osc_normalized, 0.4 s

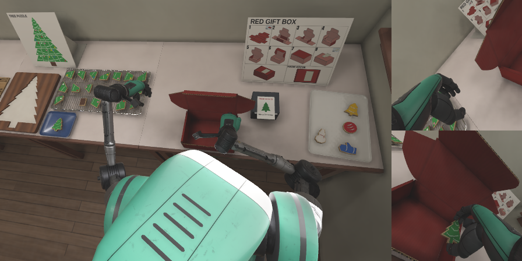R 410 -28 924, 8 -4 -100, 100 -3 8, 55, tips 14 11 125, 24 82 125, 6 80 125, -10 43 56, -22 42 51. L 502 338 977, 0 0 -100, -94 35 0, 36, tips 15 -22 124, 21 -72 126, 4 -72 125, -12 -73 121, -27 -75 109. Base. Camera 65 -44 1764, 36 16 -92, 13 -98 -12

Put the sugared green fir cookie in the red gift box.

[0.029, 0.169, -0.311, 0.000, 0.101, 0.016, 0.16, 0.000, 0.000, 0.000, 0.000, 0.000, 0.000, 0.000, 0.000, 0.000, 0.000, 0.000, 0.000, 0.000, 0.000, 0.000, 0.000, 0.000, 0.000, 0.000, 0.000, 0.000, 0.25, 0.000, 0.000, 0.000, 0.000, 0.000, 0.000, 0.000, 0.000, 0.000, 0.000, 0.000, 0.000, 0.000, 0.000, 0.000, 0.000, 0.000, 0.000]
